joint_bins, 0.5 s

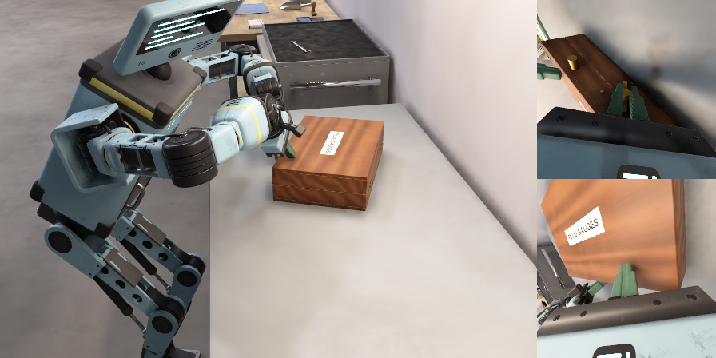R joints 137 36 -95 117 88 -53 -86, 491 -16 113, 28 52 -80, -6 -83 -56, 0. L joints 116 67 -89 135 75 -42 77, 451 141 48, 38 -63 -68, 8 75 -65, 12. Torso joints 334. Base. Camera 724 -1434 794, -18 87 -47, 98 19 -4

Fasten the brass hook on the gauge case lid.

129 128 129 128 129 127 128 0 144 122 120 130 124 116 137 1 126 128 128 128
